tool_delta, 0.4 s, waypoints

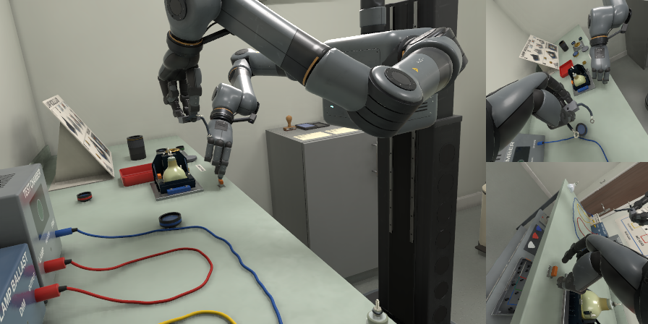R -96 277 949, -31 94 -11, 8 -9 -99, 18, tips 17 23 124, 26 70 125, 6 44 75, -13 40 67. L -121 95 759, 1 100 0, 57 -1 -82, 15, tips 17 -31 123, 25 -62 125, 6 -62 124, -14 -43 56. Base. Camera 322, -3 26 96, 99 10 0

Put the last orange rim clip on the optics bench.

R407504435506520500501t500499500i500500500m500500500r500500500 L501500500500500500486t503481494i499512497m500507497r500500500 B500500500
